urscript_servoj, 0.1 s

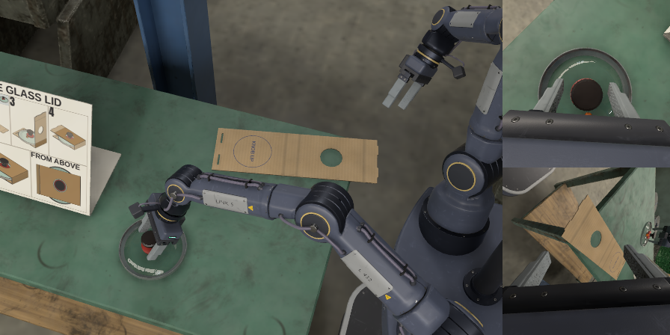R joints 29 0 -35 115 28 77 -49, 261 -370 128, 33 63 -71, 33 62 71, 110. L joints -29 73 -43 45 -3 54 54, 733 134 45, 39 31 -87, 62 -79 -1, 66. Torso joints 480. Camera 290 665 1394, 17 -50 -85, -95 -30 -1
servoj([0.5033, -0.0034, -0.6056, 2.0148, 0.4805, 1.3389, -0.8488]) # right
rq_move(0) # right
servoj([-0.5011, 1.2805, -0.7568, 0.7774, -0.0456, 0.9366, 0.9387]) # left
rq_move(102) # left
set_torso([0.480])

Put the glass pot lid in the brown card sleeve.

servoj([-0.5031, 1.2783, -0.7574, 0.7825, -0.0463, 0.9355, 0.9384]) # left
rq_move(121) # left
